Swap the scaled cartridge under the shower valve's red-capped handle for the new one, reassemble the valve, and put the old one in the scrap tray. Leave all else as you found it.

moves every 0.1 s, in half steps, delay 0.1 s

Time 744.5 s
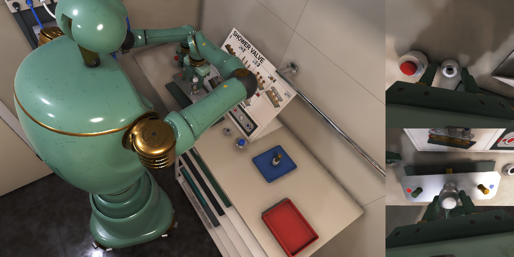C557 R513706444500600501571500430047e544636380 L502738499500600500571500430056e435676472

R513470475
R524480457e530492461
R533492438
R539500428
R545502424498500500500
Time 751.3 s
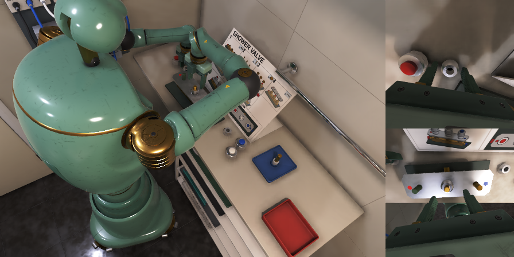C557 R513705443500600500571500430062e544636380 L502738499500600500571500430056e435675472

R496526502
R498526500
R500526500
R500524500
R500524498502500500503
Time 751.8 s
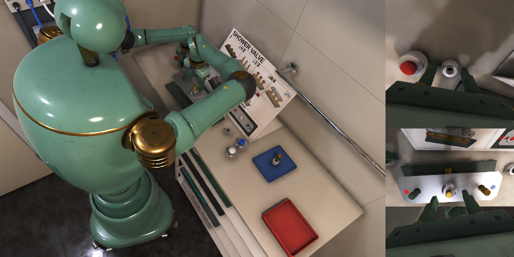C557 R513712444500600500571500430057e543641381 L502738499500600500571500430056e435675472

R500524498
R500524500
R498520500
R498514500500500500503
R500506500500500500503
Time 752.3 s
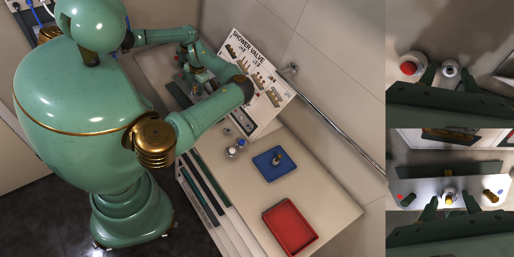C557 R513719444500600500571500430057e543645381 L502738499500600500571500430056e435675472

R500500500500500500495
hold
hold
hold
hold
R500500500500500498460
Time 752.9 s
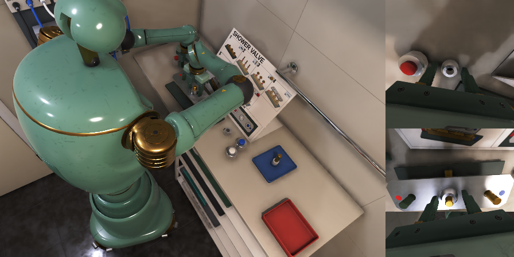C557 R513719445500600500571500430056e542645381 L502738499500600500571500430056e435675472

R500500500500500498460
R500498498500500500490
R498498498500500500490
R498500500500500500490
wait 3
R500498498
hold
hold
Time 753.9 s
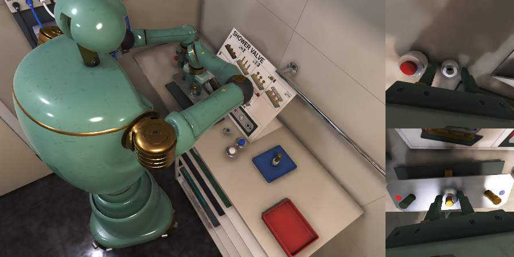C557 R513719444500600500571500430039e542645381 L502738499500600500571500430056e435675472

hold
R498496500
R498490500
R500486500
R500486498
R498482498
R498476498
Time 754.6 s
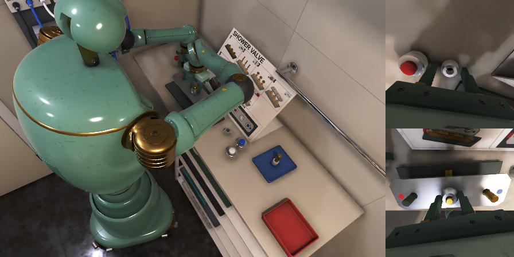C557 R513716445500600500571500430039e543642381 L502738499500600500571500430056e435675472

R500474498
R500474498
R500472498
R500470498
R502468492
